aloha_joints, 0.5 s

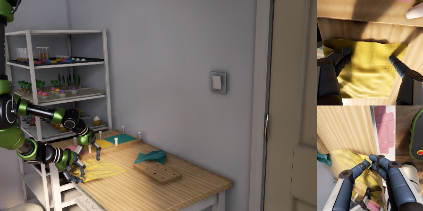R joints -55 -23 79 -91 -54 -54, 341 -100 804, 52 4 -86, -85 14 -51, 0, tips 0 -6 147, 12 6 147, -12 5 149. L joints -25 -1 72 -28 -38 -136, 458 78 797, -1 0 -100, 100 3 -1, 90, tips 0 54 146, 12 -53 147, -12 -53 147. Torso joints 802. Base. Camera -134 -1303 1383, 59 78 -21, 80 -60 -3
[-0.435, -0.022, 1.258, -0.482, -0.655, -2.378, 0.71, 0.000, 0.054, 0.146, 0.012, -0.053, 0.147, -0.012, -0.053, 0.147, -0.960, -0.404, 1.371, -1.583, -0.935, -0.945, 0.00, 0.000, -0.006, 0.147, 0.012, 0.006, 0.147, -0.012, 0.005, 0.149, 0.802, 0.000, 0.000, 0.000]

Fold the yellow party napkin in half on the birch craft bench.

[-0.447, -0.043, 1.278, -0.487, -0.663, -2.366, 0.72, 0.000, 0.054, 0.146, 0.012, -0.054, 0.147, -0.012, -0.053, 0.146, -0.960, -0.404, 1.373, -1.582, -0.935, -0.947, 0.00, 0.000, 0.007, 0.141, 0.012, -0.002, 0.144, -0.012, -0.007, 0.144, 0.802, 0.000, 0.000, 0.000]
